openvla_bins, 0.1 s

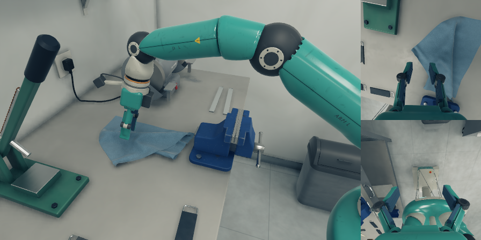R 687 -155 740, -2 82 58, 95 20 -24, 96. L -146 27 663, -25 84 48, 14 -46 88, 40. Camera 1418, 2 -81 -58

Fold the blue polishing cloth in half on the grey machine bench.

128 128 128 128 128 128 255 117 134 122 134 133 131 105
